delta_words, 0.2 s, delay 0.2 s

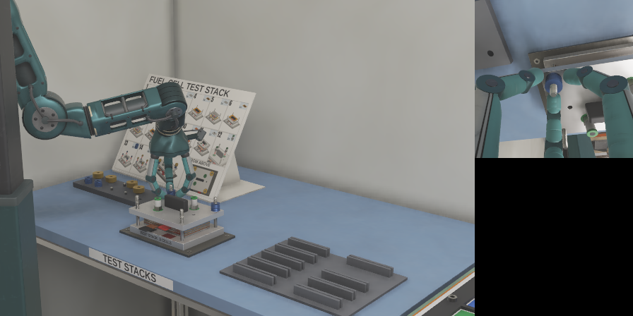R -155 569 1712, 1 100 2, 16 1 -99, 28, tips 0 -23 152, 19 11 152, -19 11 152. Base. Camera 641, 0 27 96, 100 0 0

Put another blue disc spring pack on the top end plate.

R up 15 open 3i501500500m497502501 B500500500
